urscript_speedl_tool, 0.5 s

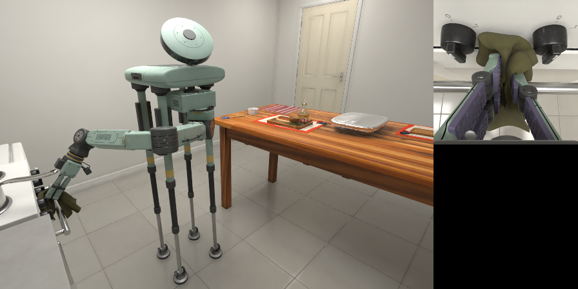R -657 483 790, -49 76 -43, -66 0 75, 10. Camera 1339, -1 35 94, 100 3 0

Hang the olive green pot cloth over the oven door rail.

speedl(in_tool([-0.055, 0.000, 0.059, 0.00, 0.00, 0.00]), a=5)
rq_move(242)
